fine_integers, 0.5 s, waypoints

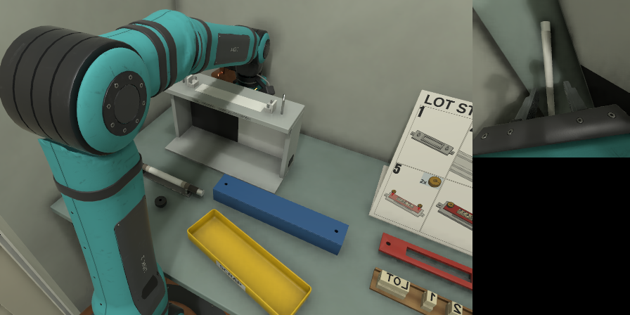R 638 -32 40, 0 0 -100, -94 35 0, 48. Camera -112 -262 627, 68 24 -69, 34 -94 2
63777,-3157,4046,17923,-25747,-14,4806

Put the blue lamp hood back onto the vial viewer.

63818,-3449,3457,17861,-25754,30,4506
